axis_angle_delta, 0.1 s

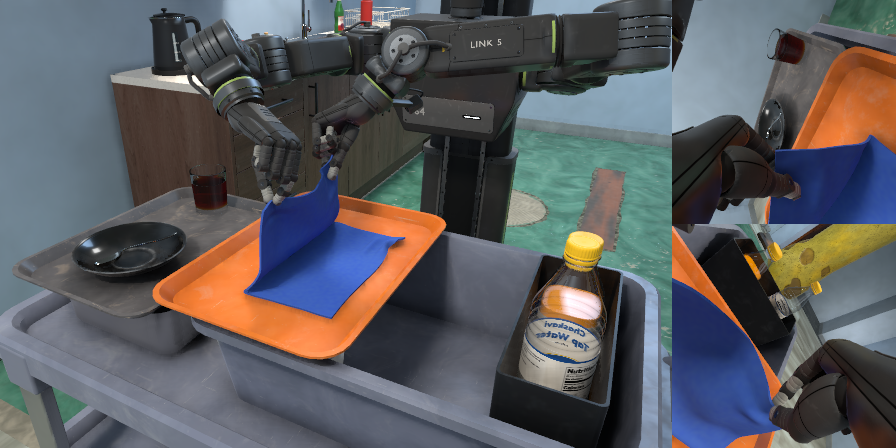R 683 -49 1029, 33 8 -94, 0 100 9, 0, tips 11 35 103, 14 46 104, 6 38 53, -9 36 47, -18 35 43. L 532 -50 1013, 50 6 -87, 0 100 7, 0, tips 12 -35 106, 14 -46 106, 5 -38 53, -8 -36 47, -18 -35 43. Camera 1193 320 1291, -79 -43 -43, -48 88 0

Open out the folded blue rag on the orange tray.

right position: 0.0 -3.8 0.0; rotation: 0.94 -0.35 0.00 3.9; thumb: 0.4 1.6 -0.7; index: 0.3 -1.6 -0.9; middle: 0.0 0.0 0.0; ring: 0.0 0.0 0.0; little: 0.0 0.0 0.0
left position: -0.1 -3.3 0.1; rotation: 1.00 -0.08 0.01 3.6; thumb: 0.4 -2.8 -1.2; index: 0.5 2.6 -1.3; middle: 0.0 0.0 0.0; ring: 0.0 0.0 0.0; little: 0.0 0.1 0.0
